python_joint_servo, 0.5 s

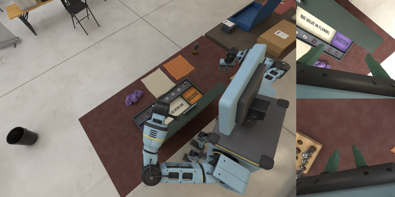R joints 120 118 -112 113 -100 86 -117, 207 -603 952, 0 0 -100, 91 41 0, 36. L joints 109 37 -65 110 104 -115 77, 397 170 1201, 0 0 -100, 0 100 0, 110. Torso joints 493. Base. Camera 265 395 2036, 31 -34 -89, -84 -54 -9
right.servo_j([2.087, 2.053, -1.959, 1.974, -1.741, 1.498, -2.036])
right.gripper.move(0.036)
left.servo_j([1.898, 0.650, -1.134, 1.911, 1.822, -2.002, 1.335])
left.gripper.move(0.110)
torso.move(0.493)
base.move(0.000, 0.000, 0.000)

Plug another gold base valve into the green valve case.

right.servo_j([2.079, 2.209, -1.895, 1.828, -1.752, 1.517, -2.015])
left.servo_j([1.896, 0.650, -1.135, 1.912, 1.821, -2.002, 1.335])
